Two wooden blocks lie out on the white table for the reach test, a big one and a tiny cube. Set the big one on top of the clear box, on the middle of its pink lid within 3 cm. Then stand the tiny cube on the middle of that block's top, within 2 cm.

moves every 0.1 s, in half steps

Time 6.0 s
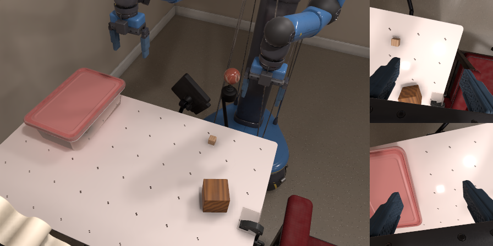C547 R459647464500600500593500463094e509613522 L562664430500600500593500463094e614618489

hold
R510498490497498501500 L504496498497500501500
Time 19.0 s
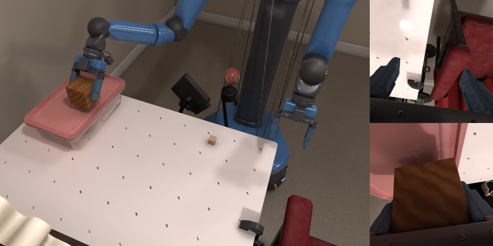C547 R414683451474575440592500461079e494661528 L586690409485592463593500463094e627675493

R447514541
R464516528
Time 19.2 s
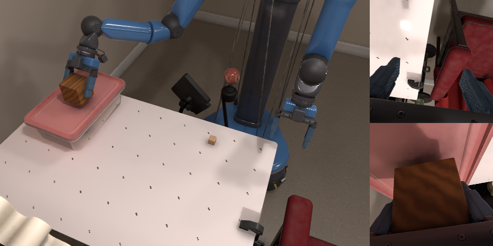C547 R407685455474575440592500460079e490659529 L586690409485592463593500463094e627675493

R479514516
R492506507
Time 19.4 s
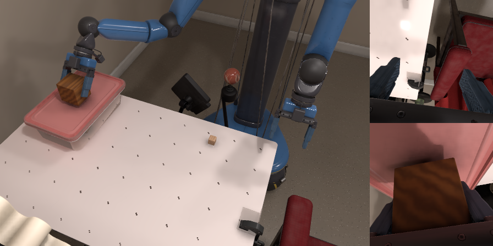C547 R405687457474576440592500460079e489658530 L586690409485592463593500463094e627675493

hold
hold
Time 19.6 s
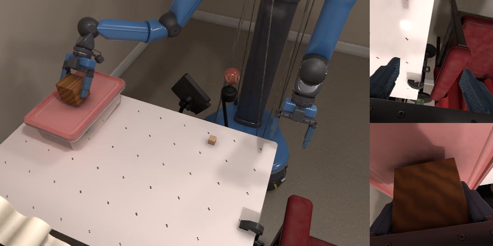C547 R405687457474575440592500460079e489658530 L586690409485592463593500463094e627675493

R502498501
hold
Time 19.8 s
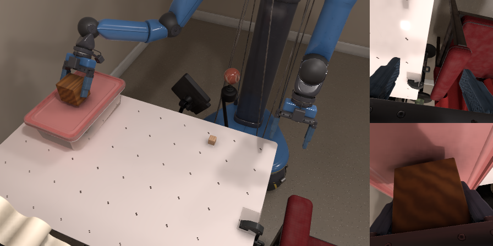C547 R405687457474576440592500460079e489658530 L586690409485592463593500463094e627675493

R502500501
R502504501
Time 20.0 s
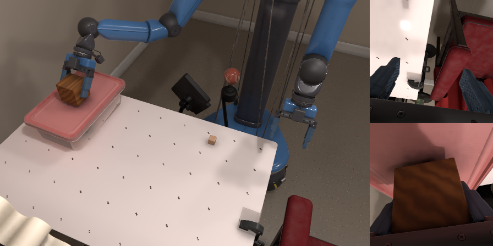C547 R405688457474576440592500460079e489658530 L586690409485592463593500463094e627675493

R502508501
R502508501
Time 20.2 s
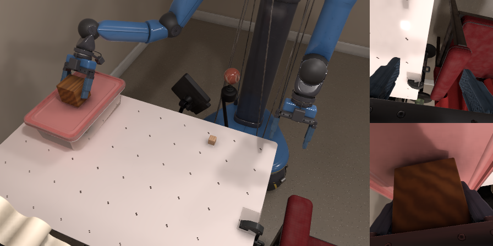C547 R405689457474576440592500460079e489659530 L586690409485592463593500463094e627675493

R500508500
R500508500
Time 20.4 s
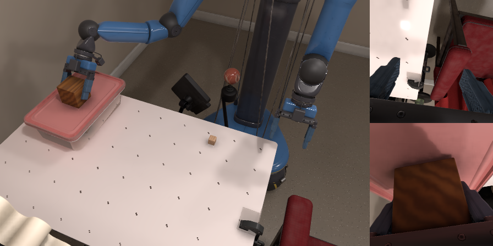C547 R405690457474576440592500460079e489659530 L586690409485592463593500463094e627675493

R502508501
R502508501
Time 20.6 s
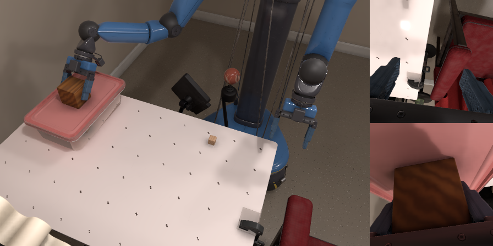C547 R405691457474575440592500460079e489659530 L586690409485592463593500463094e627675493

R502498501
hold
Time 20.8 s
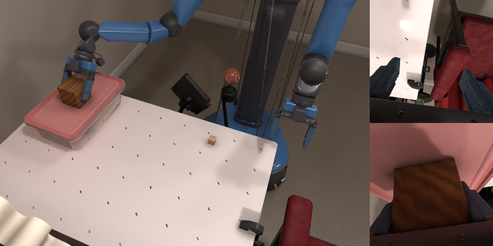C547 R405690457474576440592500460079e489659530 L586690409485592463593500463094e627674493

hold
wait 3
R500498500500500500515
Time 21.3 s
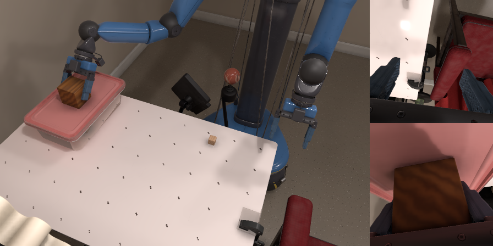C547 R405691457474576440592500460079e489659530 L586690409485592463593500463094e627675493

hold
hold
R502498501
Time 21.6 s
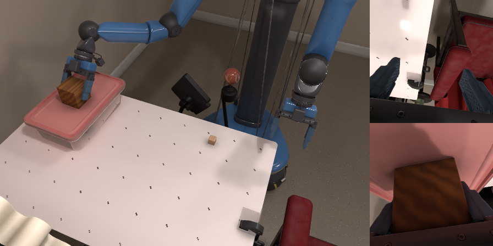C547 R405691457474576440592500460079e489659530 L586690409485592463593500463094e627675493

hold
hold
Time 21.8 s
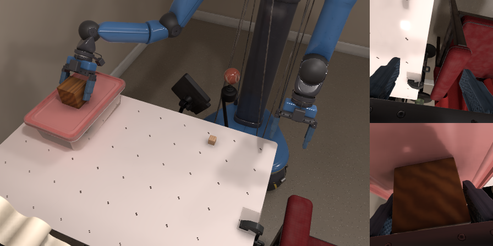C547 R405690457474576440592500460094e489659530 L586690409485592463593500463094e627675493

R500490500
R500468500
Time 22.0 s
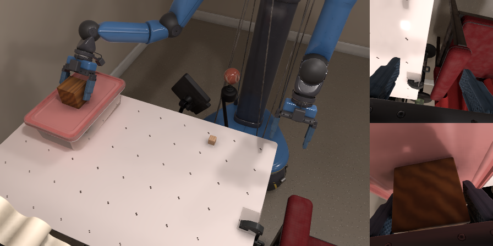C547 R405690457474576440592500460094e489659530 L586690409485592463593500463094e627675493

R503440499
R513414498
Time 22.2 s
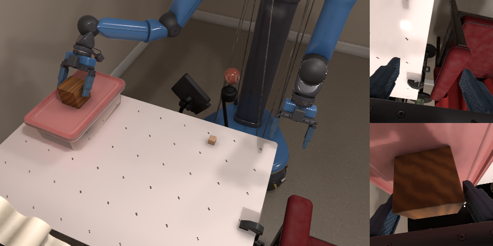C547 R405683457474576440592500460094e489658530 L586690409485592463593500463094e627675493

R534412497503500499500
R567438492506500497500
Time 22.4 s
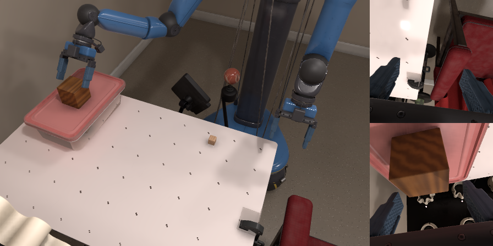C547 R408673457474576440592500460094e489658528 L586690409485592463593500463094e627675493

R593470486507500495466
R607490483506500497500
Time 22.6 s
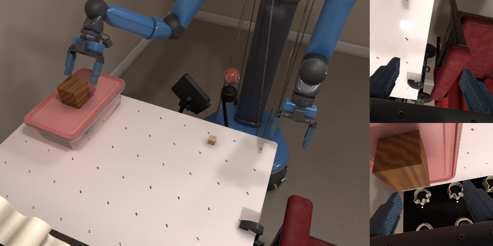C547 R418669455475578443592500460094e493660527 L586690409485592463593500463094e627675493

R610500485509498496500
R610502485509498496500
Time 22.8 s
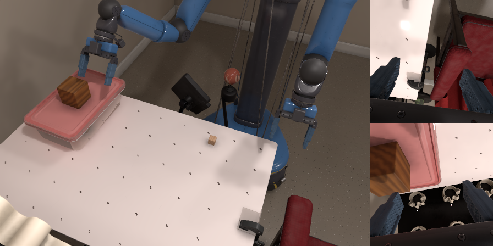C547 R427669454475579444592500460094e499664527 L586690409485592463593500463094e627675493

R610502485507500495500
R610504485507500495500
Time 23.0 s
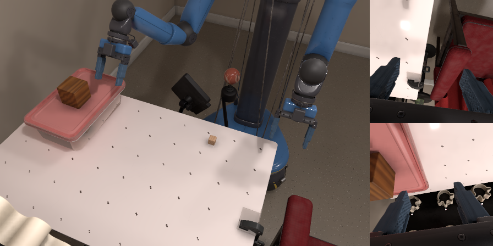C547 R442669452477582447592500460061e505666527 L586690409485592463593500463094e627675493

R610504485507498495500
R610508485507498495500
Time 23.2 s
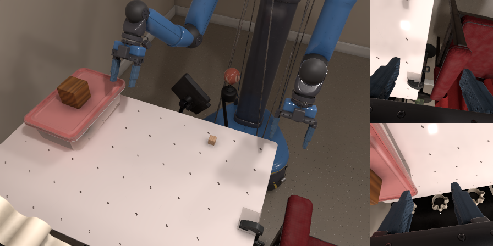C547 R454670450478583450592500460060e511669527 L586690409485592463593500463094e627675493

R610514485509498496500
R606526484509498496500
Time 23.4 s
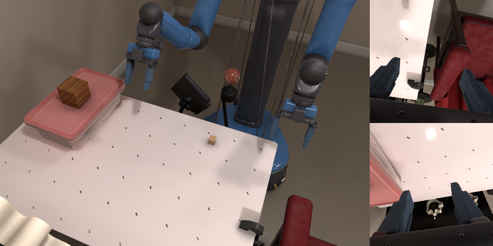C547 R466671449479585452592500461060e516670527 L586690409485592463593500463094e627675493

R603538485507500495500
R599546488506500497500
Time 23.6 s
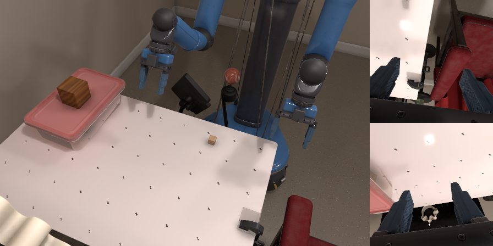C547 R478675447481587455592500461060e522672528 L586690409485592463593500463094e627675493

R597550488506498497500
R595554487507498495500
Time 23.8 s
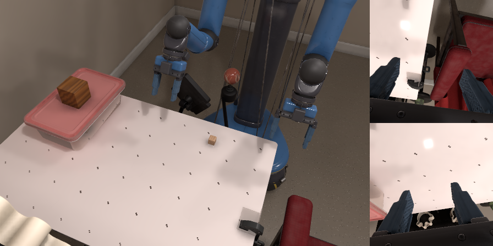C547 R486679446481588456592501461060e527674531 L586690409485592463593500463094e627675493

R595554487509500496500
R595552487509500496500
